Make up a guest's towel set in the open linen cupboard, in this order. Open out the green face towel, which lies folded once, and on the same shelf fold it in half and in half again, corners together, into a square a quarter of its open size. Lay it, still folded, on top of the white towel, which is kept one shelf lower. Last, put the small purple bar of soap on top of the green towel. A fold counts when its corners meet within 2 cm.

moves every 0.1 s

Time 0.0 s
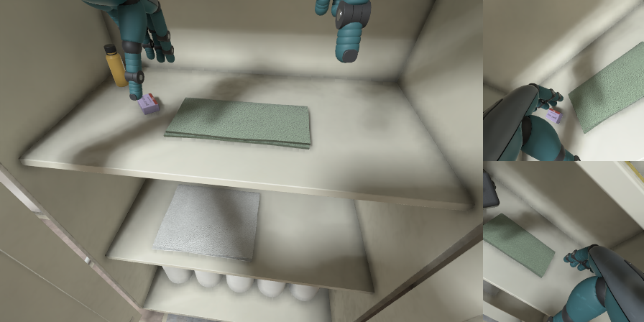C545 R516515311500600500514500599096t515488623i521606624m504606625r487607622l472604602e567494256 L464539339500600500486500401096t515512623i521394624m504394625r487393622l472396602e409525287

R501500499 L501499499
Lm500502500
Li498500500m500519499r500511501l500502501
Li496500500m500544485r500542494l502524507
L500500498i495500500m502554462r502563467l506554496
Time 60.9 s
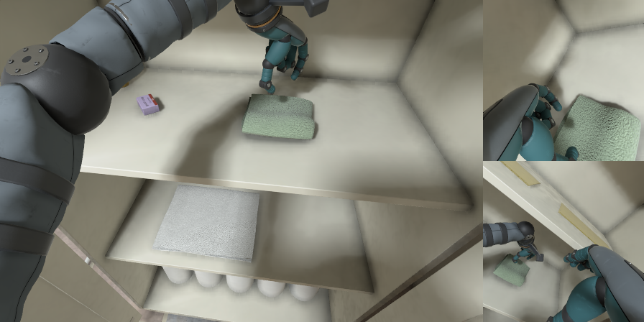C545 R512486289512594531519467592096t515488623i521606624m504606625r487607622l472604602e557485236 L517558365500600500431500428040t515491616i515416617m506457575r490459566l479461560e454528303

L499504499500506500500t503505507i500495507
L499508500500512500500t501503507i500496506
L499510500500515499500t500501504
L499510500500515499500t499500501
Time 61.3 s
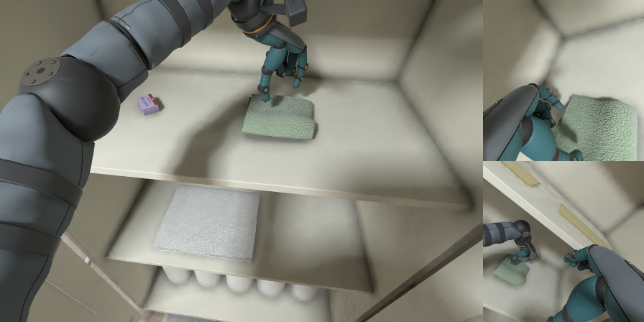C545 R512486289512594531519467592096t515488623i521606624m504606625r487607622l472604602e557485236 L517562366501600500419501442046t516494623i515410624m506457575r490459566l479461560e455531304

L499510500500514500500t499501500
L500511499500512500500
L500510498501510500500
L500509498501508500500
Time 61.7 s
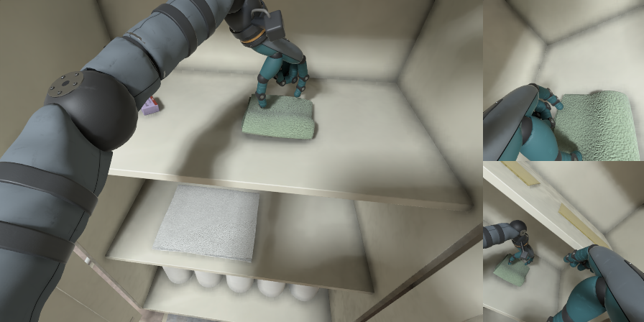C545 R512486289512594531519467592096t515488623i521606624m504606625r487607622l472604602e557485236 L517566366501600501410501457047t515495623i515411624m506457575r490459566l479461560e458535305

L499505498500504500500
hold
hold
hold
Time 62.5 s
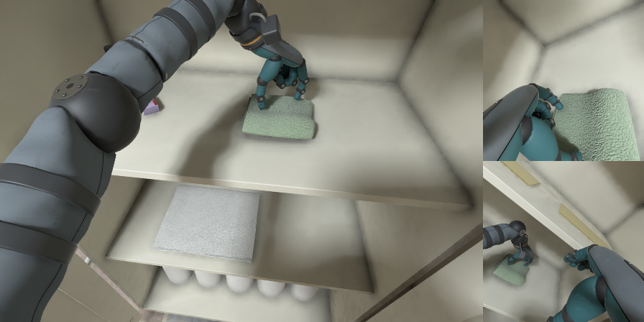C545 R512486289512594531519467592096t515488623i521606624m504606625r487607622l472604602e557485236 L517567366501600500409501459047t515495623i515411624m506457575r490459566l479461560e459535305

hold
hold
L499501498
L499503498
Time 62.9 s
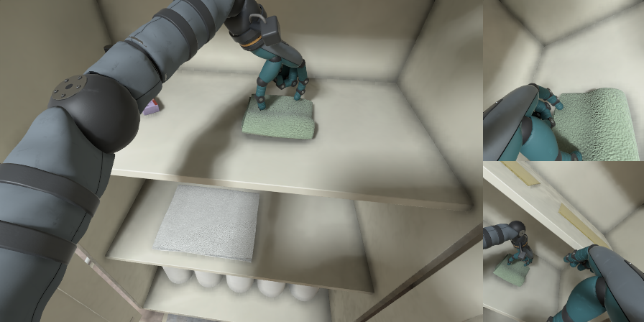C545 R512486289512594531519467592096t515488623i521606624m504606625r487607622l472604602e557485236 L517568366501600500409501459047t515495623i515411624m506457575r490459566l479461560e458536305

L499505498
L499506498
L499506499
L499506499
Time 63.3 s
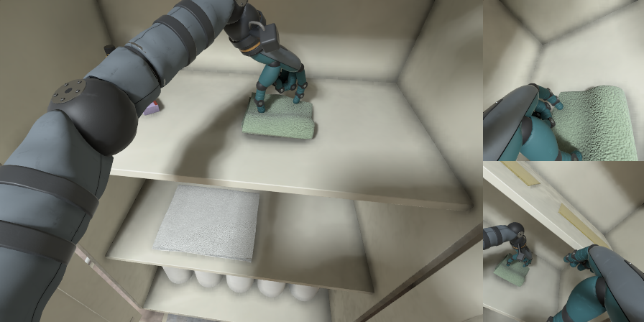C545 R512486289512594531519467592096t515488623i521606624m504606625r487607622l472604602e557485236 L517570366501600500409501459047t515495623i515411624m506457575r490459566l479461560e457537305

L500507499
L499508499
L499500499
L500499499t501501500
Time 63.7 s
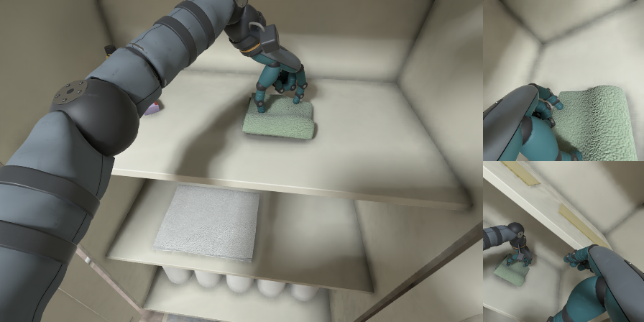C545 R512486289512594531519467592096t515488623i521606624m504606625r487607622l472604602e557485237 L517570366501600500409501459047t515495623i515410624m506457575r490459566l479461560e458537305

hold
hold
L499501498
hold
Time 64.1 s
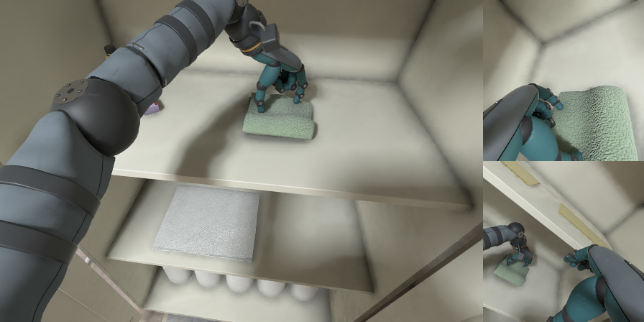C545 R512486289512594531519467592096t515488623i521606624m504606625r487607622l472604602e557485237 L517570366501600500409501459047t515496623i515411624m506457575r490459566l479461560e458537305

hold
L499502498501500499500i499500500
L499502497502500498500
L498502493501494498500
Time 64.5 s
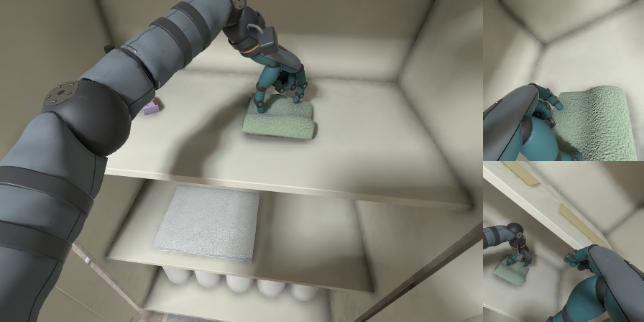C545 R512486289512594531519467592096t515488623i521606624m504606625r487607622l472604602e557485237 L517570366502600502409503458047t515496623i514411624m506457575r490459566l479461560e455538306

L498502488500487499500t500499500
L497503484500484500500
L498502482500484500500t501499501
L498502482499484499500t501500501i501501501
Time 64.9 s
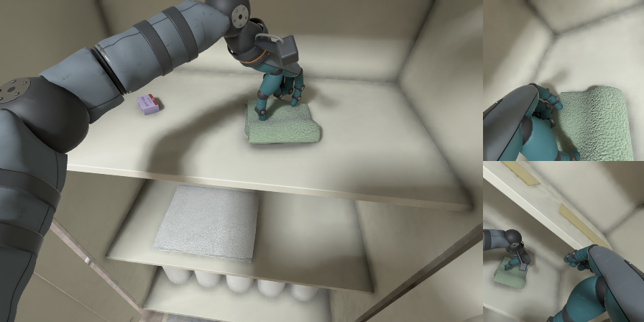C545 R512486289512594531519467592096t515488623i521606624m504606625r487607622l472604602e557485236 L516570360502600503421504438046t512494623i514410624m506457575r490459566l479461560e444537305

L498503483499484499500t501500501
L498503483500483500500e490489496
L499502483500483500500
L499502483499483500500t502503500i501502500
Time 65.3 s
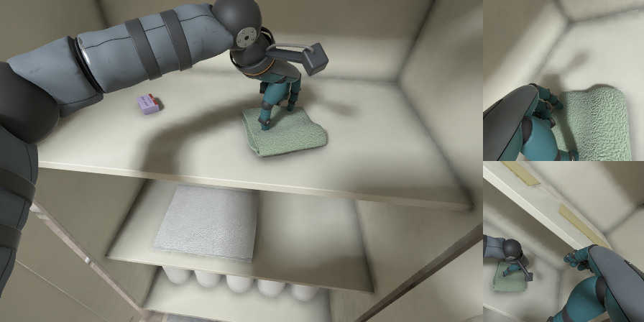C545 R512486289512594531519467592096t515488623i521606624m504606625r487607622l472604602e557485237 L515570353502600503439504421044t511492623i515410625m506457575r490459566l479461560e439532304

L498503483499483500500
L498503483500483500500
L498503483500483500500t502504500i500502499
L499503483500484500500
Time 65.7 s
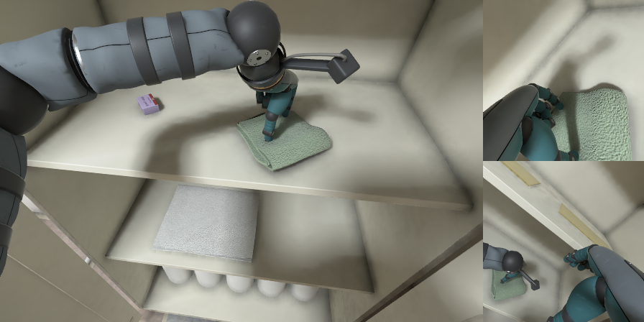C545 R512486289512594531519467592096t515488623i521606624m504606625r487607622l472604602e557485237 L514570347501600504461504408045t511494623i516411624m506457575r490459566l479461560e439528302

L499502483500484500500
L498502483499483500500t501504500i499501500
L498503483499483501500t502504500e510490498
L499503483500483501500
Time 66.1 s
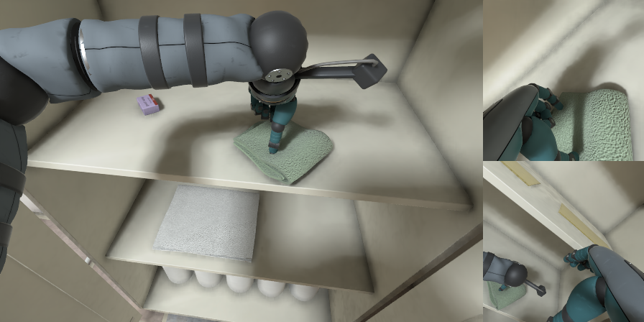C545 R512486289512594531519467592096t515488623i521606624m504606625r487607622l472604602e557485237 L513570340500600504485504401046t511495623i515411624m506457575r490459566l479461560e442524301

L499502482500483500500
L498502482500484500500
L498502483500484500500
L499503483500483500500i500501501
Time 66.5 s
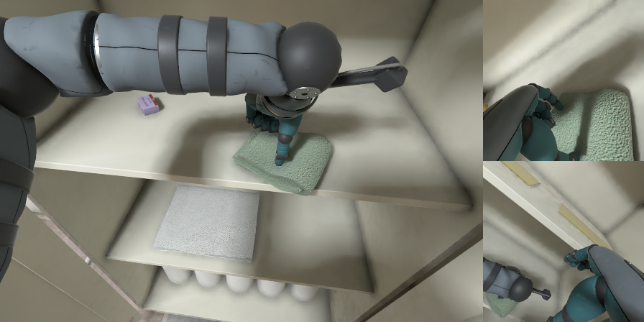C545 R512486289512594531519467592096t515488623i521606624m504606625r487607622l472604602e557485237 L512570334500600504510504401046t511495623i515411624m506457575r490459566l479461560e446521301

L499503483500483501500
L499502483499484501500
L498502483499484500500i500501500
L498502485500486500500e513495497
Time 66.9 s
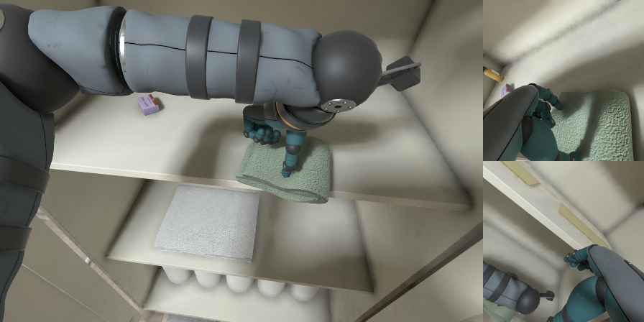C545 R512486289512594531519467592096t515488623i521606624m504606625r487607622l472604602e557485237 L511570328499600503534503406046t512495623i515411624m506457575r490459566l479461560e452520300

L499502487500488501500e513491494
L499502491500492501500e509494496
hold
hold
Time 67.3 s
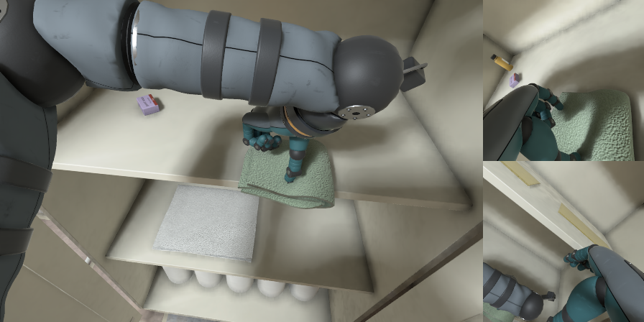C545 R512486289512594531519467592096t515488623i521606624m504606625r487607622l472604602e557485237 L511570325498600503542504409047t512496623i515411624m506457575r490459566l479461560e455517298

L500502498t501501500
L500501498i500500499
L500493497
L500484497501501500500t502499499i500502497e499489493
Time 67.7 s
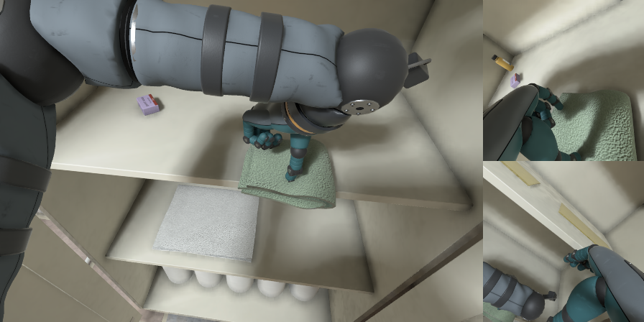C545 R512486289512594531519467592096t515488623i521606624m504606625r487607622l472604602e557485237 L511568325498600503542503409047t513496623i515412623m506457575r490459566l479461560e455516298

L499482493506504501500t502495494i500507489e498484490
L498484487510507503500t503488485i501510485
L498489484513509504500t502488493i500503500m500500499
L498493485513510504500t500501498i500499499e499485489
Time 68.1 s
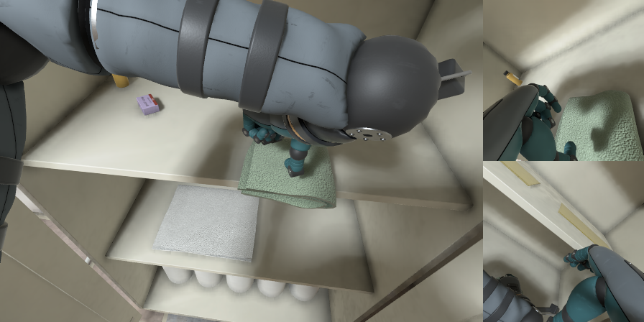C545 R512486289512594531519467592096t515488623i521606624m504606625r487607622l472604602e556485237 L510562320495598519531520407031t516484613i515419615m506457574r490459566l479461560e454510294

L497497485513510504500t500499495i500502495e500482485
L497499485513510504500t499500499i500502499e501485487
L497501486513510503500t500502499i500499499m500500501e502491492
L496504488513510502500t500500499i500499500e502494495
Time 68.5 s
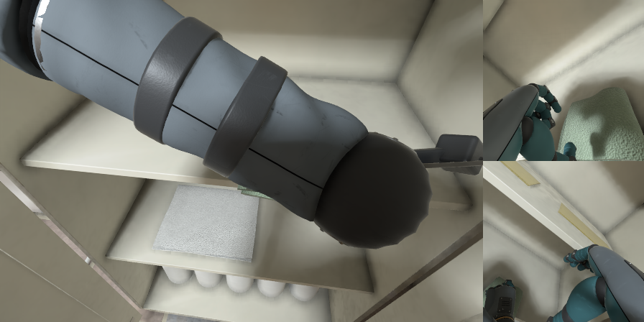C545 R512486289512594531519467592096t515488623i521606624m504606625r487607622l472604602e557485237 L509562316495592540515540410033t515486611i515421612m506457574r490459566l479461560e455503288

L495506489513510502500t500497499i501504497m500500499r500500499l500500499
L495506489513510502500t500500498i500500498m499500500r500501501l500501500
L495507489513510501500t500499500i500501500m499500500l500501500
L496507490512509501500t500496499i500504499m500500498r500500498l500500499
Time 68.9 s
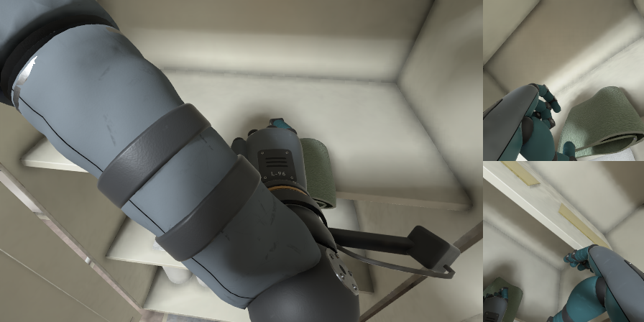C545 R512486289512594531519467592096t515488623i521606624m504606625r487607622l472604602e557485237 L507564312501582558500558418030t515484610i516422610m506457574r490460566l479462559e457502287

L497504493508506501500t500501500i500499500m501500500r500499500l500499500
Lt500498500i500502499m501500499r500500499l500499499
Lt500495499i501505498m500500497r500500497l501499498
Lt500492499i501508498r500500497
